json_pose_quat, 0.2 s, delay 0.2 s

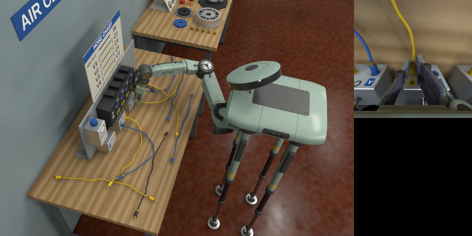R 769 -118 54, 20 0 -98, -2 100 0, 15. Base. Camera 216 1169 1528, 15 -63 -76, -96 -28 4
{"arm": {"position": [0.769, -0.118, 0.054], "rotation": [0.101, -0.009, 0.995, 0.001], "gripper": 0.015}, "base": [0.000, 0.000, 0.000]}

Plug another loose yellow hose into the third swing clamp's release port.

{"arm": {"position": [0.780, -0.118, 0.055], "rotation": [0.106, -0.008, 0.994, 0.001], "gripper": 0.000}}
